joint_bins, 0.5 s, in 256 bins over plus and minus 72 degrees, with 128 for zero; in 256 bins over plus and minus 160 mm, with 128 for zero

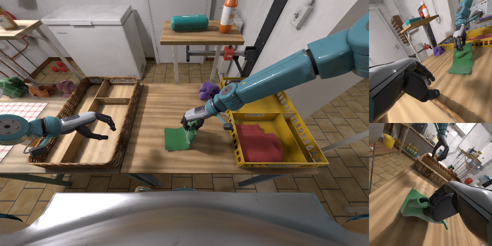R joints 111 21 -142 105 9 9 85, 400 -28 107, -9 12 -99, 15 98 11, 4, tips 18 38 123, 20 57 124, 5 58 123. L joints 67 97 -91 125 123 -20 -33, 353 295 162, -2 -40 -92, -84 50 -20, 25, tips 15 -27 124, 21 -67 126, 4 -67 126. Torso joints 339. Base. Head 0 57. Camera 127 0 582, 54 0 -84, 0 -100 0

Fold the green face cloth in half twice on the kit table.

104 155 145 126 118 133 107 0 128 128 128 128 128 128 128 128 128 128 128 128 128 128 128 128 65 128 128 128 128 128 128 128 128 128 128 128 128 128 128 128
